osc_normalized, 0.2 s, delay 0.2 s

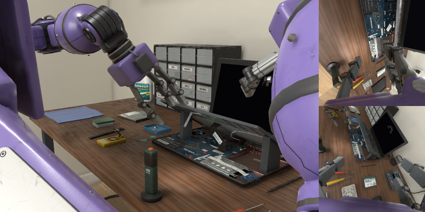R 572 -286 1036, 57 63 -52, 82 -45 34, 128. L 564 26 921, 54 -23 -81, 84 6 55, 59. Camera 120 -563 1104, 57 79 -23, 81 -59 -1

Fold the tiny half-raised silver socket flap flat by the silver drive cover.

[0.000, 0.000, 0.000, 0.000, 0.000, 0.000, -1.00, 0.000, 0.000, 0.000, 0.000, 0.000, 0.000, -0.93]
